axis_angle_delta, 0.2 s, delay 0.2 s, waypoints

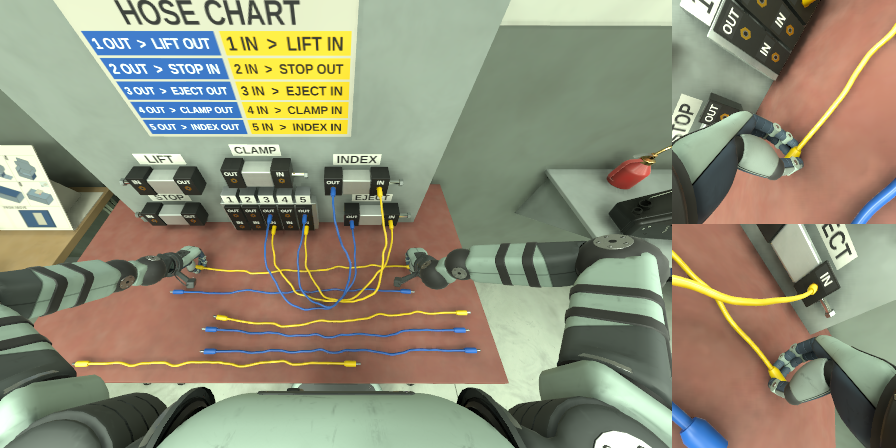R 468 -240 831, 4 -8 -100, 100 -1 4, 10, tips 12 29 103, 19 52 104, 5 51 104, -8 34 49. L 468 439 833, 2 8 -100, -99 14 -1, 11, tips 12 -24 105, 21 -47 106, 6 -49 105, -8 -34 55. Base. Head 0 54. Camera 123 1 1547, 58 0 -81, 0 -100 0

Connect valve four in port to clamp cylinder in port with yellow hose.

right position: 0.1 0.2 1.5; rotation: -0.98 -0.17 0.01 3.4; gripper: 0.0; thumb: 0.1 0.6 -0.2; index: 0.0 -0.2 0.0; middle: 0.0 -0.3 -0.1; ring: 0.0 0.1 -0.1
left position: -0.5 -0.1 1.3; rotation: 0.99 0.07 -0.09 3.4; gripper: 0.0; thumb: 0.2 -1.7 -0.5; index: -0.2 0.6 -0.3; middle: -0.1 0.7 -0.3; ring: 0.0 0.0 -0.3
base: 0.0 0.0 0.0
